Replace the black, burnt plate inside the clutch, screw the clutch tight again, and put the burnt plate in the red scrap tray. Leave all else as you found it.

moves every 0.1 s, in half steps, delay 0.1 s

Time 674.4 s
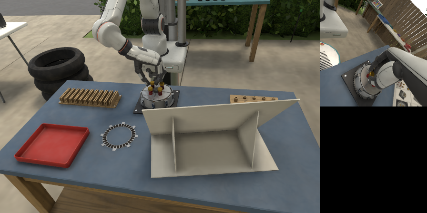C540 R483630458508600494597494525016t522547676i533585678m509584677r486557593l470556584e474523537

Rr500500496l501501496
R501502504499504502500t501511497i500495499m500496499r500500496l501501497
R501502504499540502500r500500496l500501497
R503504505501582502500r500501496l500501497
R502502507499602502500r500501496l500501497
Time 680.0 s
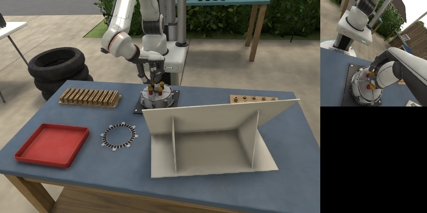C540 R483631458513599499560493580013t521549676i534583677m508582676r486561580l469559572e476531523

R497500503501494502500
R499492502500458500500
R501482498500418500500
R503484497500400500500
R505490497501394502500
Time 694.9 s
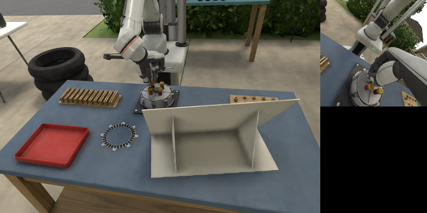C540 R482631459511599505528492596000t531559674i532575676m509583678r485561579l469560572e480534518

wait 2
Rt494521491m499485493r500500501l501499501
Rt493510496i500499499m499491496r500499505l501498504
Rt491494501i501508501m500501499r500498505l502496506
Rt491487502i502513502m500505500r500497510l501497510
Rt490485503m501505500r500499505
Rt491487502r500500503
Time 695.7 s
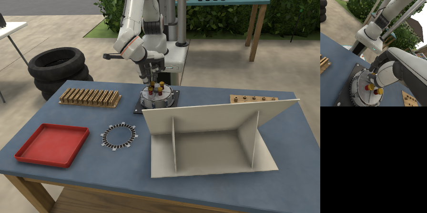C540 R482631458511599505528492596015t524550676i533585678m509587678r486557589l470555581e480534519

Rt497495500m500501500r500500503l500500502
Rt499498500
Rt499499500r500500503
Rr500500502
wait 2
R509490499497500503500
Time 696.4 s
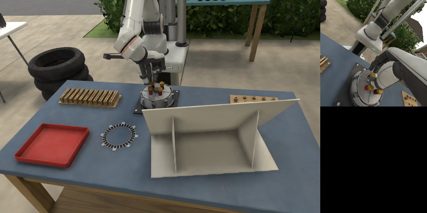C540 R482631458511599505528492596023t521545676i534588678m509589678r486557593l469555584e480534519

R518480497496500507500
R520472498493500508500t499498501
R513474500495500509500
R506476500495500509500t501501500
R506476500496500507500
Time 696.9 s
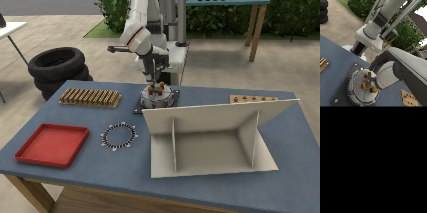C540 R485626457505600501528497596024t520543677i534588678m509589678r486557594l469555584e482531521

hold
R501494502499500502500
hold
hold
hold
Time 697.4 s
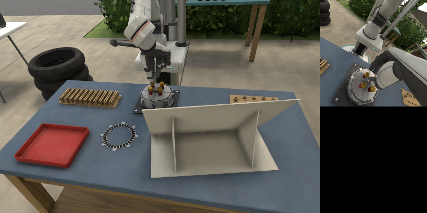C540 R486623457501600499528500596023t521544677i534588678m509589678r486557594l469555584e484530523

Rt500494501i500509502m500495496
Rt500476503i497529504m498479479
Rt500457502i496545502m499472453
Rt501455498i492544496m500485444
Rt500465495i492529494m502498458
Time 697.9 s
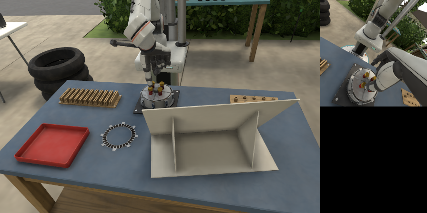C540 R486623457501600499529500596064t521510680i530629682m507561639r486557594l469555584e484530523

Ri492513496m501501479
Rt500492498m501499491
Rm500499496
Ri500501500
R495498494500494500500t500510501i500488502
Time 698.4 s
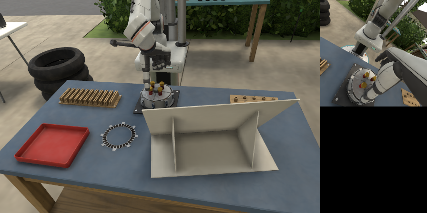C540 R486623457501600499528500596101t521484675i521649676m509562606r486557594l469555584e484530523

R488500478500484500500t500516501i500482502
R481502459500464500500t500515501i500485501
R476502442500442500500t500512500i500489500
R474504434500426500500t500513500i500488500
R471504431499420502500t500513500i500488500
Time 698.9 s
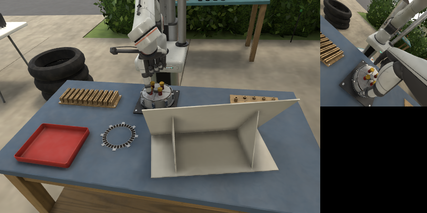C540 R481623447502600500495500600069t522504677i521627678m509562605r486557594l469555584e485535516

R473504431497420503500t500512500i500488499
R472504429497418503500t500510498i500488491
R471506431498420501500t500509493i501488484
R471506431498418501500t500510485i502489481
R471504431496418501500t500507486i502490488
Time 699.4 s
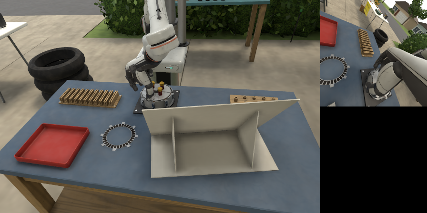C540 R473626428502600502428500569038t522524672i522604664m509562605r486557594l469555584e490542509

R473504431496420501500t500503492i501490496
R471508431496418501500t502506492i501494499
R472518433494416500500t502511494i500496500
R477530447494426500500t502510496i500498500
R485546466494434500500t499497502i500499500
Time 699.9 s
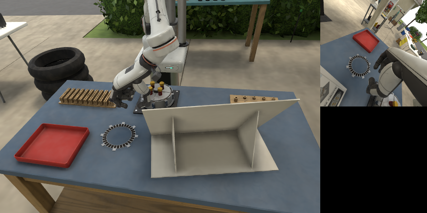C540 R465630409501600502400501500019t524537655i524593657m509562605r486557594l469555584e490539512

R495554484494452500500t500502498i501492497m500500498r500500498l501500498
R499550496494476498500t500503499i500499500m500500501r500499500l501500500
R500532500t501506497i500496499m500500499r500500499
R499514504t501502500i500503501m500500501r500500501
Rl500500501
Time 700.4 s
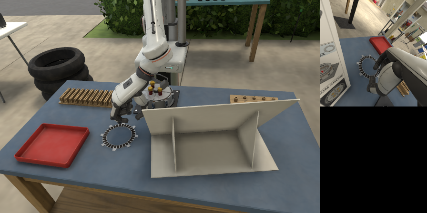C540 R464642405500600501404501472013t524541654i525589656m509561604r486557593l470555584e488537514

Rt500500501
hold
R498506499
R496522499500502500500
R494538498
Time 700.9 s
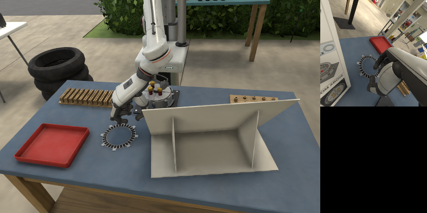C540 R464643405500600500404500473014t524542655i525591656m509561605r486557594l470555585e488537514

R492546498499502502500
R494544498
R498538501498502499500
R499526502
R499512504
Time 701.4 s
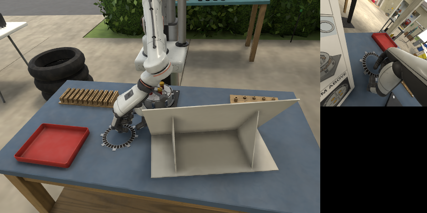C540 R463654404500600500403500475014t524542655i525591656m509561605r486557594l470555585e489541510

hold
hold
hold
R499500502
R499504502
R499506502
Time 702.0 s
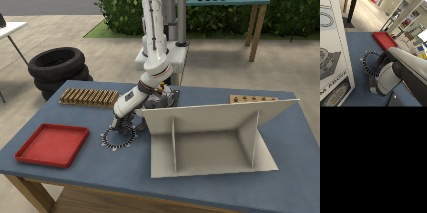C540 R463655405500600500403500475014t524542655i525591656m509561605r486557594l470555585e489542509

R499506502
R499504502
R499504502
R499506502i499500500
R499498502
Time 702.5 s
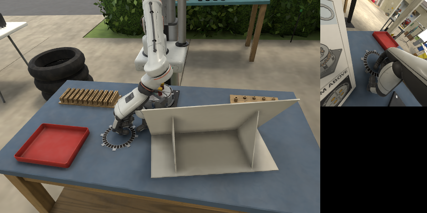C540 R463657404500600500403500475014t524542655i525591656m509561605r486557594l470555585e489542509

hold
Ri499500501
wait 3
Rt500503500i500497500
Rt500505500i500495500
hold
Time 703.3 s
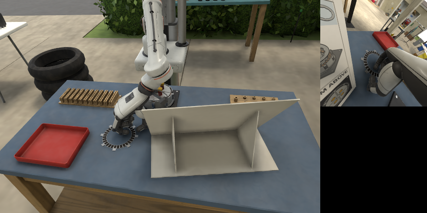C540 R463657404500600500403500475013t524542655i524591656m509561605r486557594l470555585e489542509

Rt500503500i500495500
Rt500502500i500495500
Rt500502500i500495500
Rt500503500i500495500
Rt500504500i500495500
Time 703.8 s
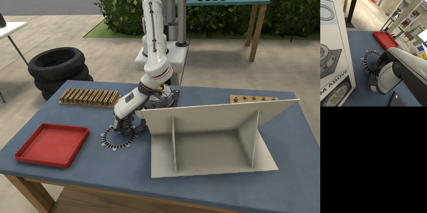C540 R463657404500600500403500475004t524548655i525583656m509561605r486557594l470555585e489542509

Rt500504500i500495500
Rt500500499i500499500
Rt501502498i501498498m500501499r500500499l500500499
Rt501505497i501496497m500500496r500500496l501500496
Rt501506497i501495497m500500495l501501496
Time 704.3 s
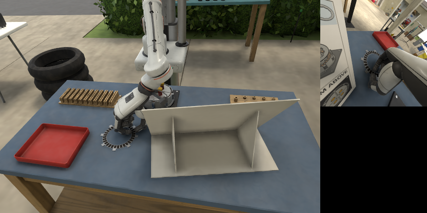C540 R463657404500600500403500475001t524549655i526581656m509562604r486557593l470555584e489542509

Rm500500495r500500496l501501496
Ri501494498m500500495r500500496l501501496
R499500502m500500496r500501496
Rm500500496r500501496l500501497
Rm500500496r500501496l500501497
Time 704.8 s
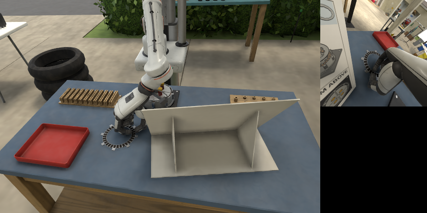C540 R463657404500600500403500475000t525549655i526580656m509562596r486557586l470557577e489542509

Rm500500496r500501496l500501497
Rm500501496r499501496l500501497
hold
Rm500502498r499502498l500501498
hold
hold
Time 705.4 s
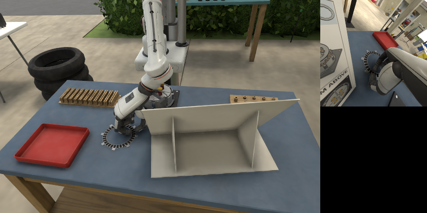C540 R463657404500600500403500475002t525549655i526580656m509564590r485559580l469559572e489542509

R499494502t500507497i501493497r500501500
R499490502t501511496i502490495l500500501
R499488502t501511495
R499486502t501512495i502488494l501500500
R499484502r500501499
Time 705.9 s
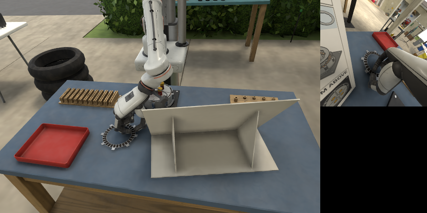C540 R463655405500600500403500475001t525550655i527580657m509564589r486560580l468559573e489542509

R499482502
R498474501
R496460501500498500500
R487444500500496500500
R475436499500496500500
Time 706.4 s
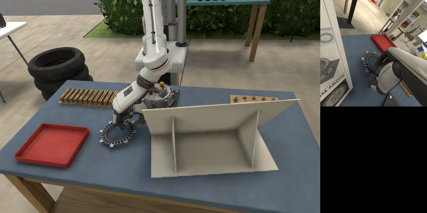C540 R462646404500600500404500473001t524550654i526581658m509564589r486561580l469559572e488538512

R444452493500494500500
R416476487502494501500
R398490484500492500500
R398496485500492500500
R397498487500494500500
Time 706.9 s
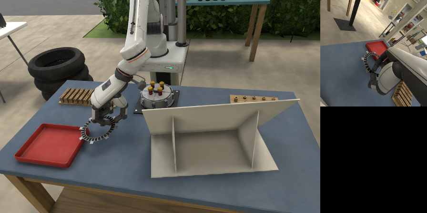C540 R443639402500600501405500468001t524550655i526581658m509564589r486561580l469559572e481538513

R396498485498494499500
R396498485498494501500
R396498485498494501500t501511496i502487492
R400498484498494501500
R404498485498494501500
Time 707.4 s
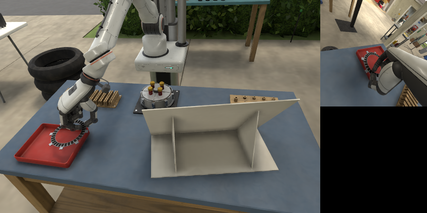C540 R415639398501600501408501462001t524550655i526581658m509564589r486561580l469559572e470542510

R412500488498494501500
R426502490
R450510493
R470516497
R490510499
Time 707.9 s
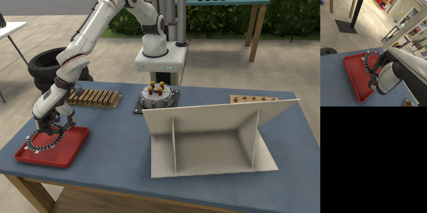C540 R396641395501600501409501459001t524550655i526580658m509564589r486561580l469559572e460550507

R498502501
hold
hold
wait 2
R502498501
hold
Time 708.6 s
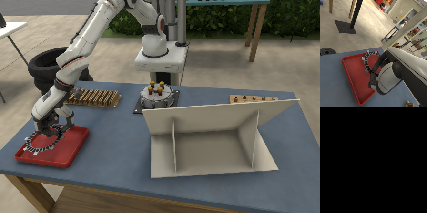C540 R395642395500600500409500459001t524550655i526580658m509564589r486561580l469559572e459550506

hold
R501498502
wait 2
R503510509
R504522516
R502532513
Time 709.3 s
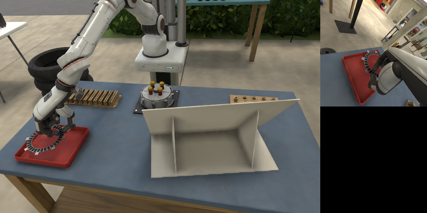C540 R396644396500600500409500459001t524550655i526580658m509564589r486561580l469559572e460550507

R500534506
R499536504
R499530502
R501514502
R501502502
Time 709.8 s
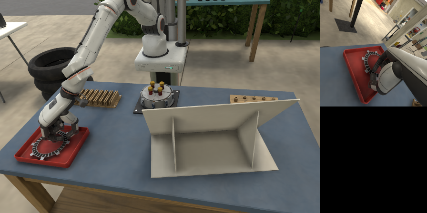C540 R396653397500600500409500459001t524550655i526580658m509564589r486561580l469559572e459552505

hold
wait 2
R499502502
R499506502
R501508502
R501508502
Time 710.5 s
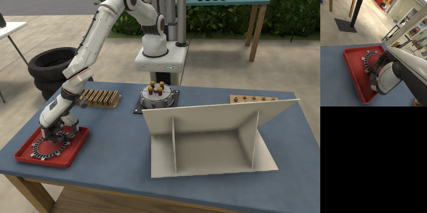C540 R395654397500600500409500459001t524550655i526580658m509564589r486561580l469559572e459552505

R502506501
R500506500
R499498502
hold
hold
hold
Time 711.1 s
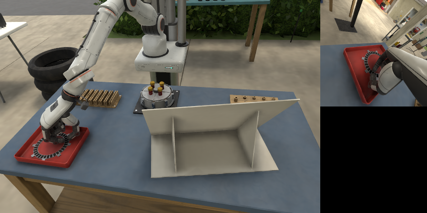C540 R395655397500600500409500459001t524550656i526580657m509564589r486561580l469559572e459553505

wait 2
Rt501508496i502490494
Rt501503499i501497498
Rt500499500i500501500
Rt500498500i500502500
Rt500497500
Rt500495500i499507500m500499505r500499502l500499502
Rt500494499i499509499m500498510r500499505l501497508
Rt500496499m500497511r500495507l500498505
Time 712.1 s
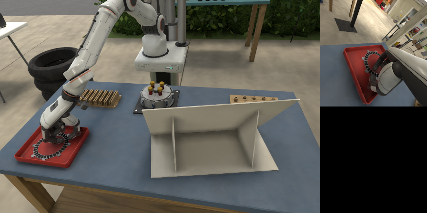C540 R395655397500600500409500459008t524545655i525586657m509563593r486560581l469558574e459553505

Rm500500508r500498508l501497505
Rm500500506r500500505l501498504
Rr500501505
Rl501500503
R501496502t500499500r500500503
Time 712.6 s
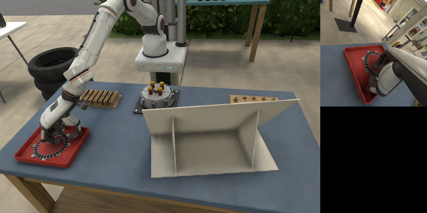C540 R395655397500600500409500459013t524542655i525591656m509561605r486558591l470555582e459553505

R501484502r500499502l500501502
R502470501
R500458500
R499452502t500498500i499503500
R501436504t500492500i499509500
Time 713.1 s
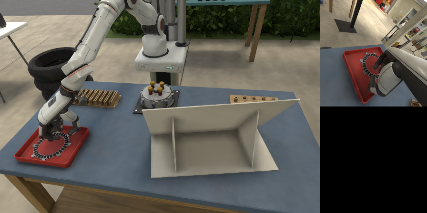C540 R396649397500600500409500459014t524541654i525591656m509561605r486557594l469555584e459551506

R502424507t498487507i497513507
R510414522t495486515i497516517
R517412539t498486519i499512518
R525416556t502485513i500515512
R529426563t501485506i500516505
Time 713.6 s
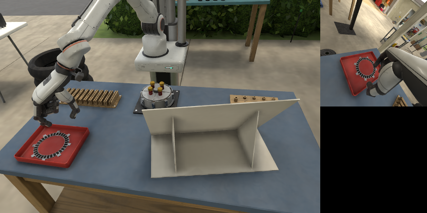C540 R398628403500600500409499459045t521521673i522613675m509562605r486557594l469555584e462541514

R529438561t500482502i500517501
R523450553t499481501i500516500
R519462541t501481500i500516500
R513472531t500483498i500515498
R509486517
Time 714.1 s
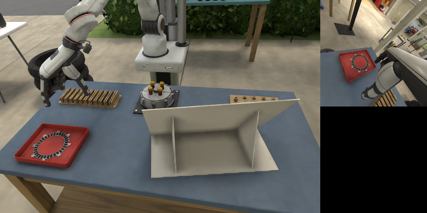C540 R405614416499600499409499459090t522491677i521642678m509562605r486557594l469555584e469528529

hold
hold
hold
R499498504
hold
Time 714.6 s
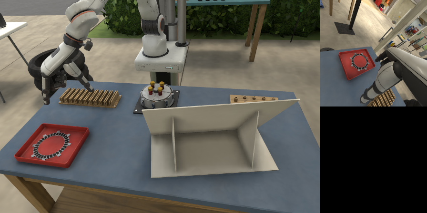C540 R406613417500600500409500459100t522484675i521648676m509562605r486557594l469555584e469527530

hold
hold
hold
hold
hold
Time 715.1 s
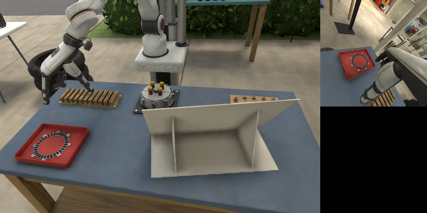C540 R405613417500600500409500459100t522484675i521648676m509562605r486557594l469555584e469527531

hold
hold
hold
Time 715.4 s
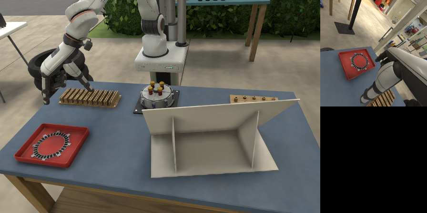C540 R405613417500600500409500459100t522484675i521648676m509562605r486557594l469556584e469527530

hold
hold
hold
hold
hold
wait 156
done
